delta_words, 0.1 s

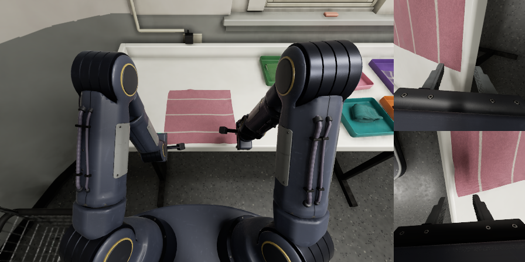R 180 694 417, 0 94 34, 0 -34 94, 50. L -144 727 414, 0 81 59, 0 59 -81, 58. Base. Head 0 56. Camera 748, 0 83 56, 100 0 0

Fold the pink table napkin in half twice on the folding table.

R left 1 down 1 near 2 tipnear 1 L tipaway 0 B500500500 E500500
